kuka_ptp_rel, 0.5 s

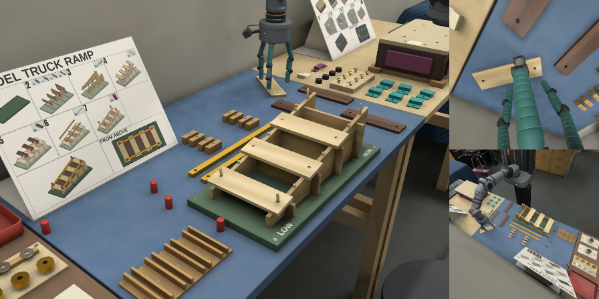R joints -14 12 72 54 -18 64 83, 706 51 23, 0 -1 -100, -99 15 0, 88. Torso joints 830. Base. Camera -75 1241 572, 55 -67 -50, -77 -64 0

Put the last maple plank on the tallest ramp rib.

PTP_REL {A1 1.43, A2 -1.89, A3 5.44, A4 -6.54, A5 -0.43, A6 1.34, A7 -0.44}
